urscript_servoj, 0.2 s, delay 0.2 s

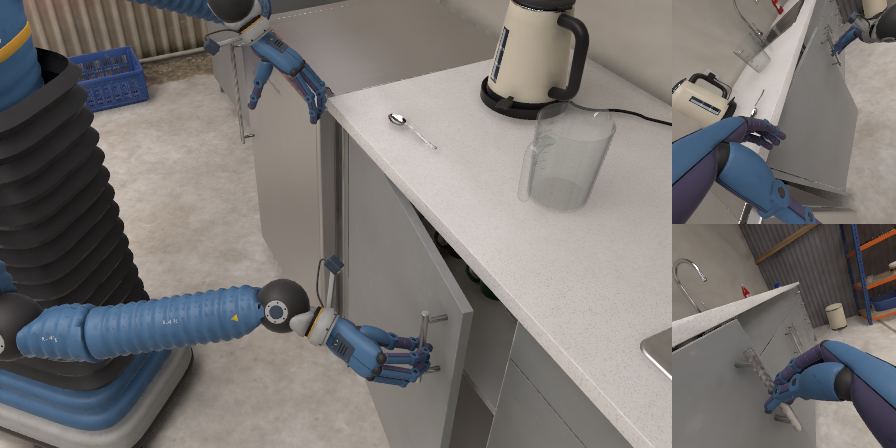R joints 34 12 -21 78 -13 -36 111, 990 -158 760, 74 56 -37, 61 -79 1, 7, tips 13 27 144, 20 47 144, 5 52 142, -10 49 137. L joints 50 49 -45 132 41 -98 59, 597 209 922, 0 0 -100, -100 0 0, 116, tips 15 27 139, 23 -111 142, 6 -111 142, -11 -111 137. Torso joints 336. Camera 1102 -848 1595, -27 72 -64, 94 34 -1
servoj([0.5852, 0.2008, -0.3655, 1.3681, -0.2297, -0.6254, 1.9331]) # right
rq_move(239) # right
set_thumb([0.013, 0.027, 0.144]) # right
set_index([0.020, 0.047, 0.144]) # right
set_middle([0.005, 0.052, 0.142]) # right
set_ring([-0.010, 0.049, 0.137]) # right
servoj([0.8775, 0.8487, -0.7849, 2.3053, 0.7108, -1.7122, 1.0308]) # left
rq_move(0) # left
set_thumb([0.015, 0.027, 0.139]) # left
set_index([0.023, -0.111, 0.142]) # left
set_middle([0.006, -0.111, 0.142]) # left
set_ring([-0.011, -0.111, 0.137]) # left
set_torso([0.336])

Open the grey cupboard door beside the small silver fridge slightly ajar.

servoj([0.4680, 0.2204, -0.3310, 1.5450, -0.3487, -0.7454, 2.0344]) # right
rq_move(254) # right
set_thumb([0.017, 0.057, 0.141]) # right
set_index([0.018, 0.026, 0.132]) # right
set_middle([0.005, 0.040, 0.136]) # right
set_ring([-0.010, 0.044, 0.135]) # right
servoj([0.8783, 0.8483, -0.7850, 2.3034, 0.7111, -1.7119, 1.0296]) # left
